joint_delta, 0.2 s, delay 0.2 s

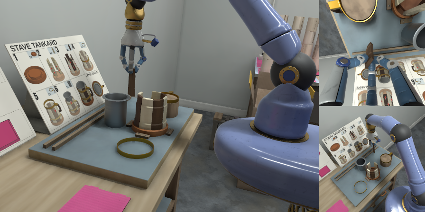R joints 15 37 -1 76 0 66 -68, 588 -150 978, 1 -1 -100, 62 78 0, 4, tips 0 -18 146, 5 3 145, -5 3 145. Torso joints 518. Base. Camera 179 833 1220, 26 -91 -33, -95 -31 9

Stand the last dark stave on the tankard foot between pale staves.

R528386607694440429144504t500517491i479488485m520488484
